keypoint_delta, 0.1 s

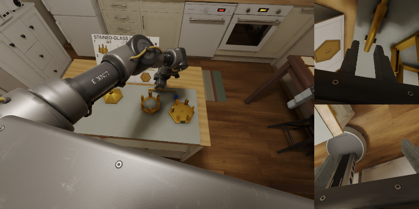R 456 319 177, 0 100 0, 97 0 -26, 110. L -7 647 531, -36 91 19, -8 17 -98, 26. Base. Head 15 59. Camera 718, 0 86 51, 100 0 0

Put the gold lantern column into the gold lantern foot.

R500500500 L501513499500500501501500501 B500500500 E499500
